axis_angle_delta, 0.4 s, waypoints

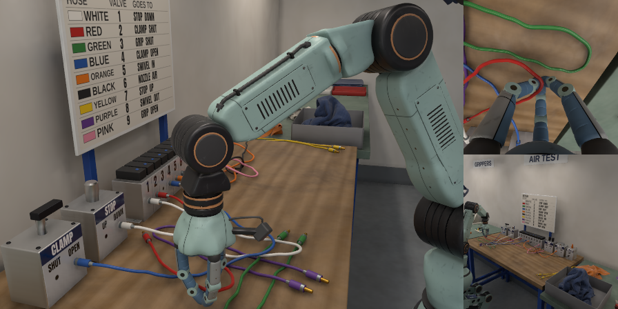R 384 267 44, 0 1 -100, 31 95 1, 0, tips 0 -5 147, 5 4 149, -5 3 149. Base. Camera 175 803 461, 28 -91 -30, -96 -29 -1

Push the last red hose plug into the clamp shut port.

position: -1.9 2.5 -0.3; rotation: -0.08 0.24 -0.97 1.9; gripper: 5.6; thumb: 0.0 3.2 -2.5; index: -4.0 -2.4 -4.4; middle: 4.1 -2.4 -4.4
base: 0.0 0.0 0.0
